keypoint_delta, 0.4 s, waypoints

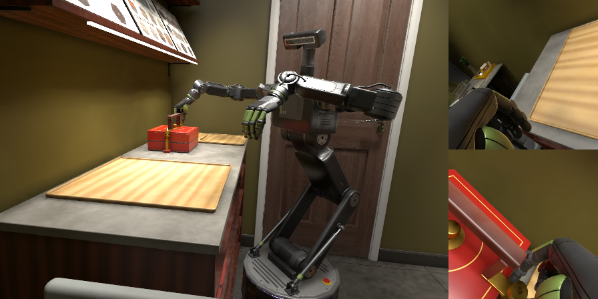R -240 203 1630, 0 100 0, -100 0 -3, 1, tips 1 36 124, 28 60 126, 7 45 69, -10 41 63, -21 41 56. L 97 147 903, -16 98 -14, 74 21 64, 24, tips 15 -27 124, 21 -66 125, 4 -67 126, -12 -66 122, -27 -69 109. Base. Camera 1196, 1 22 98, 100 -4 0

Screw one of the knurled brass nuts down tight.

R500500500495500501504500501t511504498i492495497m500500499r500500500l500500500 L500500500503501503496499498t500500500i500500500m500500500r500500500l500500500 B500500500
